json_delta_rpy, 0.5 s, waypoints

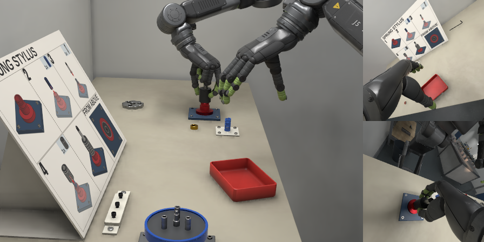R 506 -203 70, 1 1 -100, -85 52 0, 26, tips 13 27 124, 24 66 125, 6 68 125, -10 43 56, -22 42 51. L 479 194 174, 0 0 -100, -100 0 0, 96, tips 15 12 123, 21 -106 124, 4 -106 125, -13 -107 122, -28 -104 102. Base. Camera 729 1066 427, -12 -94 -33, -99 11 3

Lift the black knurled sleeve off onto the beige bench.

{"right": {"position": {"x": 0.4, "y": 1.1, "z": 2.8}, "rotation": {"roll": -0.1, "pitch": 0.1, "yaw": 16.2}, "grip": 0.11, "thumb": {"thumb_x": 2.9, "thumb_y": 19.0, "thumb_z": -5.0}, "index": {"index_x": -1.8, "index_y": -10.7, "index_z": -3.0}, "middle": {"middle_x": -0.6, "middle_y": -10.4, "middle_z": -4.2}, "ring": {"ring_x": -0.1, "ring_y": 0.3, "ring_z": -0.1}, "little": {"little_x": 0.7, "little_y": -0.9, "little_z": 0.5}}, "left": {"position": {"x": 0.1, "y": 0.0, "z": 0.3}, "rotation": {"roll": -0.1, "pitch": 0.0, "yaw": 0.0}}}
